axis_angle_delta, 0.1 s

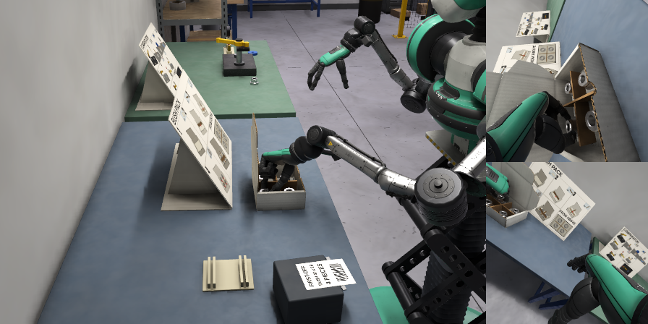R 306 -394 188, 0 0 -100, 100 0 0, 96, tips 15 -12 123, 21 106 124, 4 106 125, -13 107 122, -28 104 102. L 563 13 40, 47 24 -85, -46 89 0, 12, tips 14 -27 124, 16 -64 125, 6 -45 63, -10 -43 56, -22 -42 51. Base. Camera 712 1135 717, -6 -88 -47, -100 8 -1

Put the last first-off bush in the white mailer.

right position: 0.0 0.0 0.0
left position: 0.0 0.0 -0.5; gripper: 0.0; thumb: 0.3 -1.6 -0.4; index: 0.2 1.7 -0.6; middle: 0.0 0.0 0.0; ring: 0.0 0.1 0.0; little: 0.0 0.0 0.0
base: 0.0 0.0 0.0
